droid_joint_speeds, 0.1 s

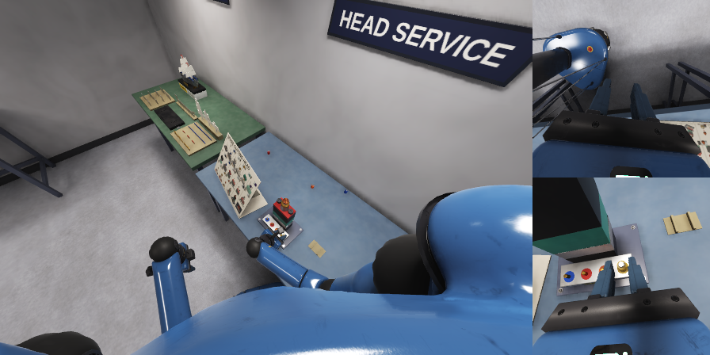R joints -41 -6 81 -44 -89 -70, 377 -164 852, 33 -63 -71, -89 -46 0, 27. L joints 9 -17 121 1 -103 -91, 322 250 950, 0 -1 -100, 99 14 0, 36. Torso joints 827. Base. Camera 102 -18 1745, 58 -14 -80, -24 -97 0

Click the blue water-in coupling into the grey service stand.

[-0.07, -0.14, 0.83, -0.01, -0.55, -0.43, 0.72, 0.00, 0.00, -0.01, 0.00, 0.00, 0.00, 0.61, 0.000, 0.000, 0.000, 0.00]
